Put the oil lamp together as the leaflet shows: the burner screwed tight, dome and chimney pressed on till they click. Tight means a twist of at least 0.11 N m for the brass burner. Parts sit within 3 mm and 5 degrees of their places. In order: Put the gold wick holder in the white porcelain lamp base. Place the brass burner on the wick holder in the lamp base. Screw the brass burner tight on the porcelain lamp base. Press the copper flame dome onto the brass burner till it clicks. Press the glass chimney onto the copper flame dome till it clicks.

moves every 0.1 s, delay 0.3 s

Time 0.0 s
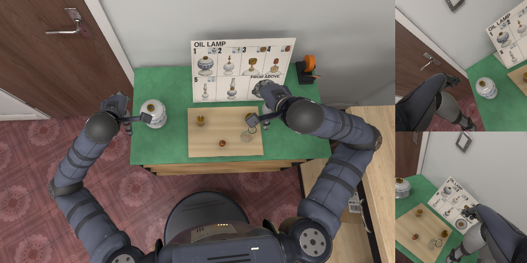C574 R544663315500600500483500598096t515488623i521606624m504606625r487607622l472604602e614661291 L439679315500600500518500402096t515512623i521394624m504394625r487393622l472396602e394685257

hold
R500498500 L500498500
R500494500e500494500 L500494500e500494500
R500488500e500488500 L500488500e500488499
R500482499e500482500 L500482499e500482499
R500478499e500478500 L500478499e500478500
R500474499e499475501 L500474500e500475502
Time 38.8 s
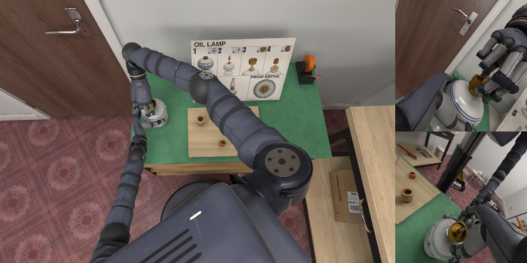C574 R447720342500600497517497401064t515507624i524586625m506586625r490540566l478539560e502653326 L446738342562526574577500436096t515519619i522394623m504392624r488394622l472396603e433696219

R499502500501500500500t500509500i500491500m500492500
R499503501503500500500t500512500i500487500m500488500
Rt500512500i500488500m500488500
Rt500501500i500499500m501500500
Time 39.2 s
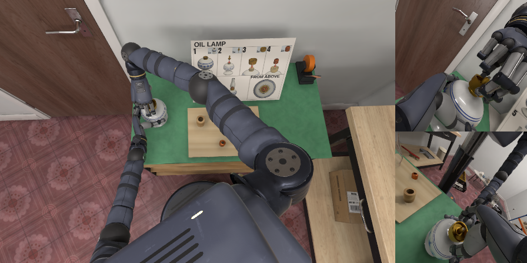C574 R447720343501600498518498402064t515507624i524586625m506586625r490540566l478539560e501653326 L446738342562526574577500436096t515519619i522394623m504392624r488394622l472396603e433696219

Rt500506499i499498500m500499499r500500499l501500499
Rt501514497i499494499m500495498r500500497l501500497
Rt501519497i499491499m500492498
Rr500500497
Rt502519496i499488498m500490498r500500497l501500497
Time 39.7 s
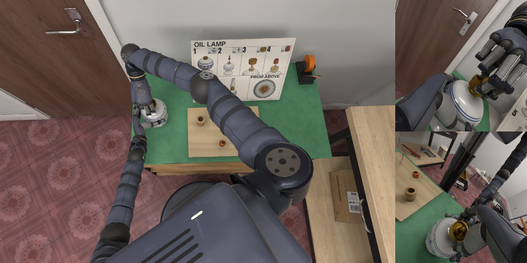C574 R447720343501600500518500402046t515516624i524577625m506577625r490540566l479539559e502653326 L446738342562526574577500436096t515519619i522394623m504392624r488394622l472396603e433696219

R500500500500502500500
R500500500500513500500m500490498r500500497e514501507
R500500501500526500500r500500497l500500498
R501500501500538500500
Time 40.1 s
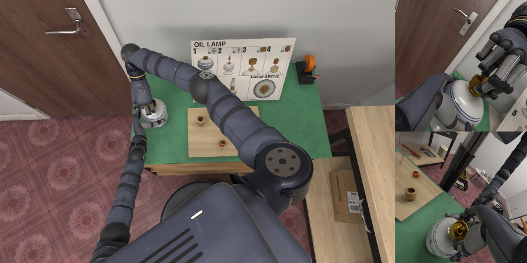C574 R447720343501600500517500402042t515519624i524575625m506575625r490540562l479539556e502653327 L446738342562526574577500436096t515519619i522394623m504392624r488394622l472396603e433696219

R501500501500547501500
R501500501500550501500r499501498l500501498e559515509
R501500501500551500500
R500500501500550500500
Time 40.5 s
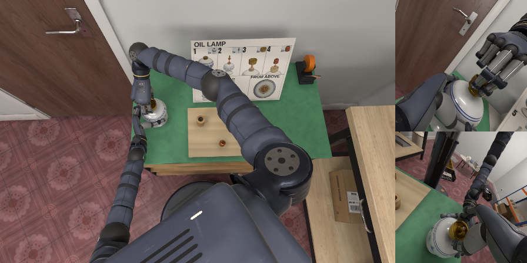C574 R447721343501600500481500402041t515519624i524575625m506575625r491540559l479539553e513656330 L446738342562526574577500436096t515519619i522394623m504392624r488394622l472396603e433695219

R500499501501549501500
R500499500501546501500t501519496r500502499l500501499e536509495
R500500500500543501500e526516488
R500500501500543500500
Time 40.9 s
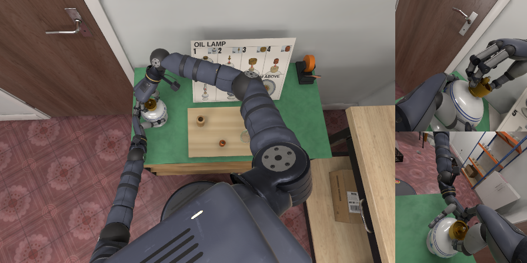C574 R447721343501600499413501450041t515519624i524575625m506575625r490540557l479540552e542662332 L446738342562526574577500436096t515519619i522394623m504392624r488394622l472396603e433695219

R500499501501543500500
R500500500501543500500e501521484
R500500500501546500500
R499500501501549499500
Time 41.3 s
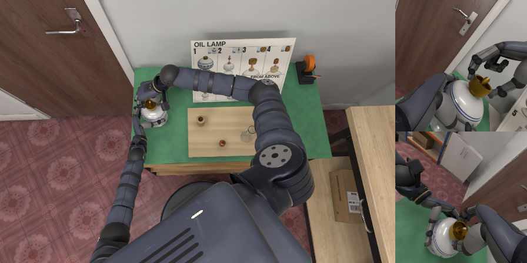C574 R448720343501600499401501515041t515519624i524575625m506575625r490542556l478541551e550669327 L446738342562526574577500436096t516519619i522394623m504392624r488394622l472396603e433695219

R499501501501551499500
R500501501501552499500
R500501501500552499500
R500501501500551499500e453511479
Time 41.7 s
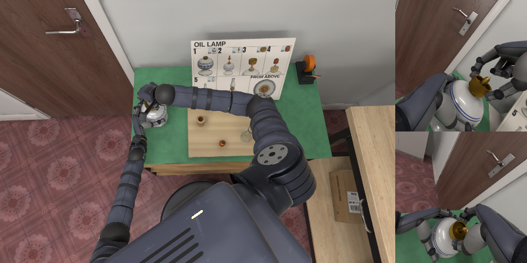C574 R448720343500600499428500569041t515519624i524575625m506575625r490542556l478541551e546677320 L446738342562526574577500436096t516519619i522394623m504392624r488394622l472396603e433696219

R500500501501551498500
R500500501501549498500
R500501500500542499500
R500501500500531499500
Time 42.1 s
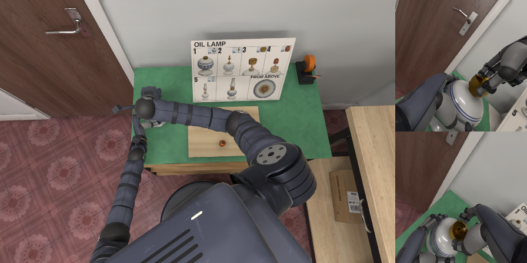C574 R448721343499600500507501600041t515518624i524574625m506574625r490542556l478541551e523686307 L446738342562526574577500436096t516519619i522394623m504392624r488394622l472396603e433696219

R500500500500517498500
hold
hold
R500501501500501500500t502515498i499493499m500494499r500501500 Li499509502m500501500
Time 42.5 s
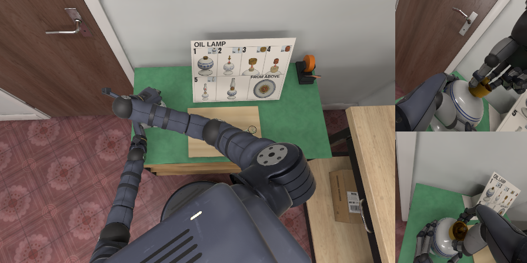C574 R447721343500600500559500581041t514518624i524574625m506574625r490542556l478541551e509685302 L446738342562526574577500436096t516519619i522394623m504392624r488394622l472396603e433696219

Rt500504500i500498500m500498500r500501500
R500501500500499500500t500499500i500501500m500501500r500499500
R500501500500495500500t500498500i500502500m500502500r500499500
R500501500500485500500t500497500i500504500m500504500
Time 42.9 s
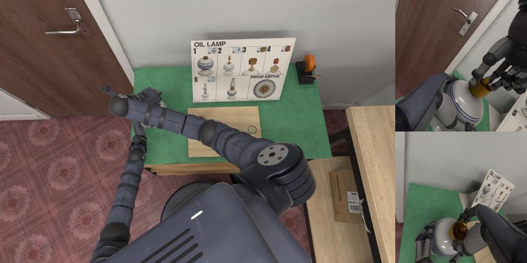C574 R447721343500600500561500579041t514518624i524574625m506574625r490542556l478541551e508685301 L446738342562526574577500436096t516519619i522394623m504392624r488394622l472396603e433696219

R500500500499473500500t500496500i500505500m500504500
R500500500499462500500t500491500i500510500m500510500r500498503l500499503e538503517
R500500500500454500500t501493500m500508500r500499506l501497504
R500500500500450500500r500499505l500498506
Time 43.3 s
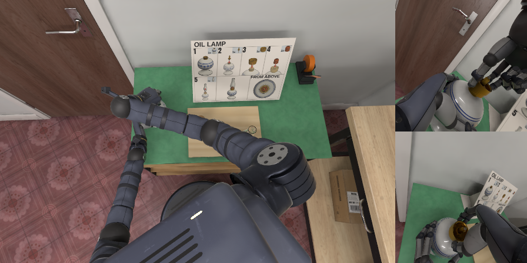C574 R447721343500600500547500588048t514514624i524577625m506578625r490542556l478541551e515686303 L446738342562526574577500436096t516519619i522395623m504392624r488394622l472396603e433696219

R500501499499449501500l500499503e548489523
R500500500499449501500r500500502l501500503
R500499500499449501500r500500502l501500502
R500499500499450501500r500500502
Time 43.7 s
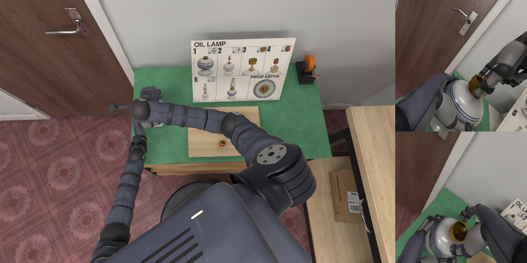C574 R447721343501600500479500598064t515507624i524586625m506586625r490540561l478539556e535684313 L446738342562526574577500436096t516519619i522395623m504392624r488394622l472396603e433696219

R500499501499450501500r500500502l500500502
R500499502499452501500r500500502
R500499502499455501500r500500502e503472522
R499499501499457501500e494471521
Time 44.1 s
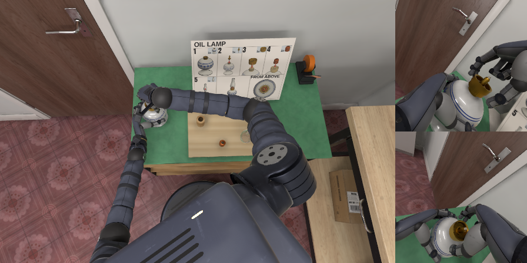C574 R447721343501600500422501563064t515507624i524586625m506586625r490540564l479539558e546677320 L446738342562526574577500436096t516519619i522395623m504392624r488394622l472396603e432696219

R499499501499459501500e486472520
R499499502499459501500
R499499502499456500500
R499499500499453500500
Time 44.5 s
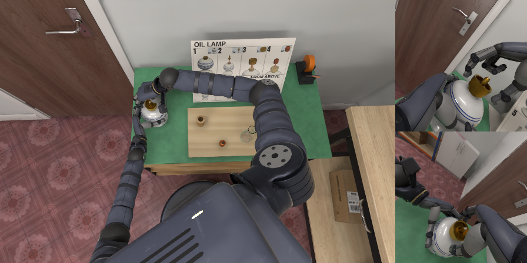C574 R448721343501600500400501497064t515507624i524586625m506586625r490540566l479539559e548665330 L446738342562526574577500436096t516519619i522395623m504392624r488394622l472396603e432696219

R499499500499451500500
R499499500500450500500
R499499500500449500500
R499499500500451499500
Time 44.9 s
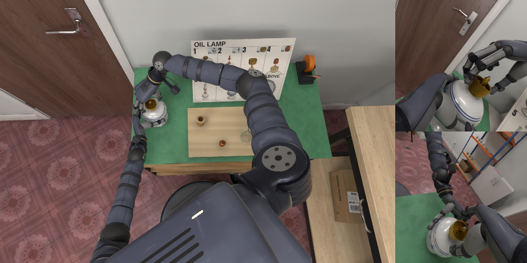C574 R447721343501600500430501429064t515507624i524586625m506586625r490540566l479539559e530660333 L446738342562526574577500436096t516519619i522395623m504392624r488394622l472396603e433696219

R499499500500459499500
R500500501500469499500
R501500501500483499500
hold
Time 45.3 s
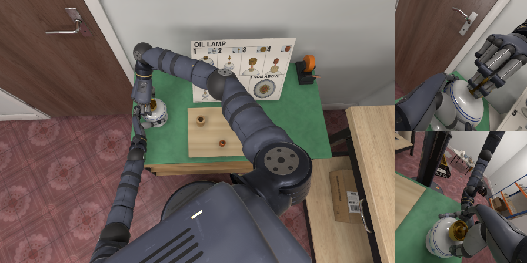C574 R447721343500600500496500400064t515507624i524586625m506586625r490540566l479539559e507654329 L446738342562526574577500436096t516519619i522395623m504392624r488394622l472396603e433696219

hold
hold
Rt500505500i499495500m500495500
Rt500512500i499488500m500488500
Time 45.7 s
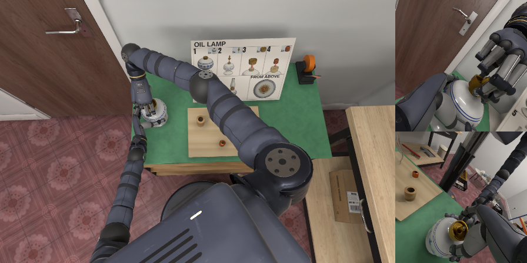C574 R447721343500600499518499402064t515507624i524586625m506586625r490540566l479539559e501652327 L446738342562526574577500436096t516519619i522395623m504392624r488394622l472396603e433696219

Rt500512500i500488500m500488500
Rt500511500i500494500m500495500 Lt498493502m501502500
Rt500503500i500501500
Rt500503499i499497499m500497499
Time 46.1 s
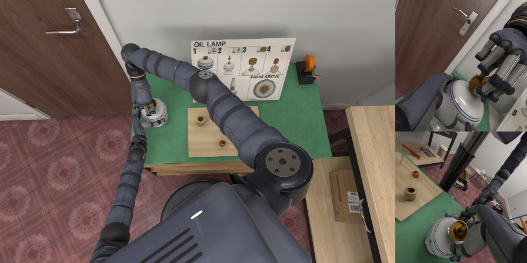C574 R447721343500600500517500402055t515511624i524581625m506581625r490540566l479539559e501652327 L446738342562526574577500436096t516519619i522395623m504392624r488394622l472396603e433696219

Rt501510498i499493499m500493498r500500497l500501498
Rt501518496i499489498m500489497l501500497
R500500501500503500500r500500497l501500497 Li499510503
R500500501500514500500t502519496i499489498m500489497r500500497l501501497e515501508
R500500501500527500500r500500497l501500497
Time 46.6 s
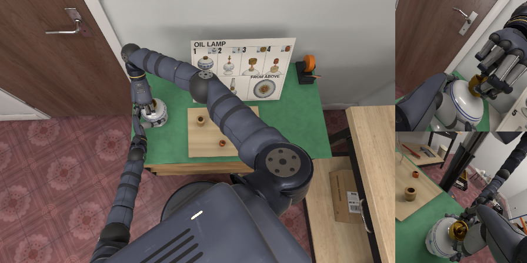C574 R447721343500600500517500402042t515518624i523575625m506575625r490540564l479539558e501652327 L446738342562526574577500436096t516517619i522394623m505392623r488394622l472396603e433696219

R500500501500539500500r500500497l500500498
R501501501501548500500t501519496i499489498r500500497l500500498
R501501501501551501500e561513510
R501501500500551501500
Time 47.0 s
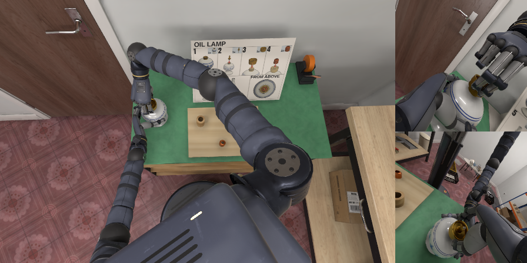C574 R447721343501600500480500402041t516518624i524575625m506575625r491540560l479539554e514655331 L446738342562526574577500436096t516517619i522394623m505392623r488394622l472396603e433696219

R500501500500549501500r499501498l500501499
R500501501500547501500
R500501500500545501500
R500501499500542501500r500501499l500501499e525511492
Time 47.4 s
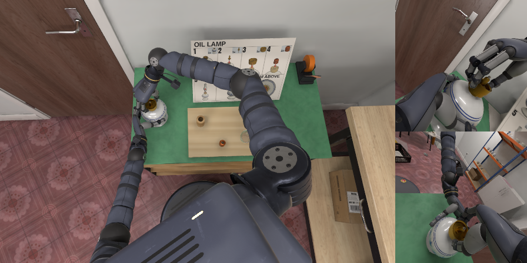C574 R447721343501600500418501443041t515518624i524575625m506574625r490540558l479540553e537660333 L446738342562526574577500436096t516517619i522394623m505392623r488394622l472396603e433696219

R500501500500540500500e517518488
R500501500500540500500
R500500500500541500500m500490498r500501499
R499500500500545500500 Li499511503m500503501
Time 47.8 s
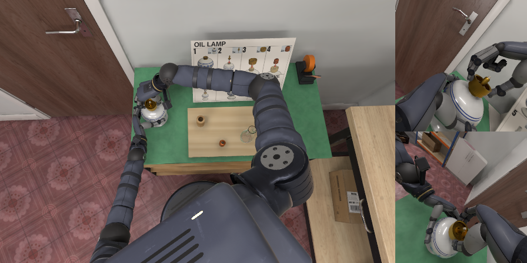C574 R447721343500600500400500504041t514518624i524575625m506574625r490541557l478541551e549664330 L446738342562526574577500436096t516517619i522394623m505392623r488394622l472396603e433696219

R499500500500549500500
R499500500501551500500
R499500500501552499500
R499500500500552499500
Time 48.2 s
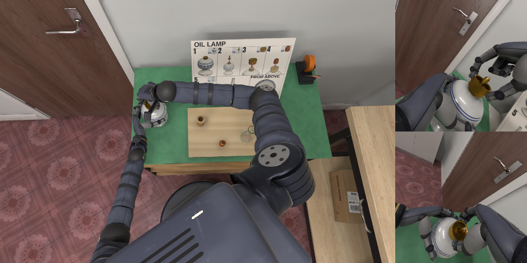C574 R448721343500600500419500559041t514518624i524575625m506574625r490542556l478541551e549671325 L446738342562526574577500436096t516517619i522394623m505393623r488394622l472396603e433696218

R499500500500551499500t503520496r500501500
R499500500500551499500e450507478
R499500500500550499500
R499500500500543499500
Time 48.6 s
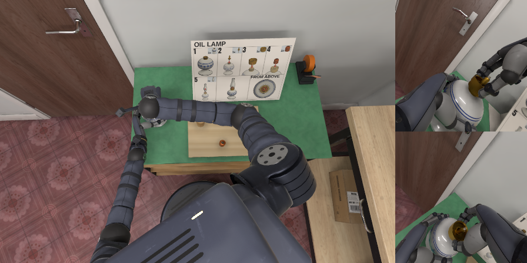C574 R448721343499600500493500600041t514517624i524574625m506574625r490542556l478541551e530684313 L446738342562526574577500436096t516517619i522394624m504393624r488394622l472396603e433696218

R498500500500534499500
R498500501500520499500
Rt505521496
R499500500499501499500
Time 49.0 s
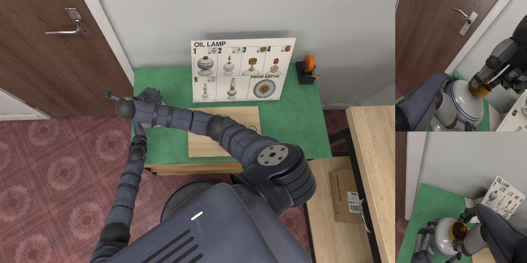C574 R447721343499600501555500584041t514517624i524574625m506574625r490543556l478541551e512684305 L446738342562526574577500436096t516517619i522394624m504393624r488394622l472396603e433695219

hold
Rt504516497i499492499m500492498
R499500501500501500500t501506499i500497499m500497499e496503494
Rt500499500i500501500m500501500e494505490
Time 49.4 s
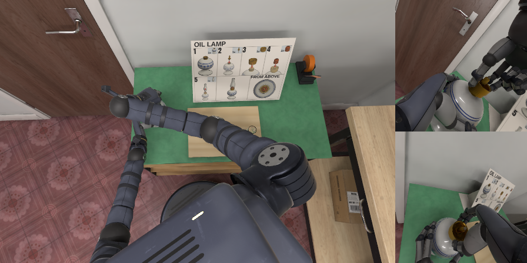C574 R448721343500600501560499580041t514517624i524574625m506574625r490543556l478541551e510683304 L446738342562526574577500436096t516517619i522394624m504393624r488394622l472396603e433695219

R499499500499499499500t500498500i500502500m500502500
R499499500499496499500t500498500i500504500m500504500
R500500500499486499500t500497500i500504500m500504500
R501501499499474500500t501491500i500509500m500511500r500500503l500499503
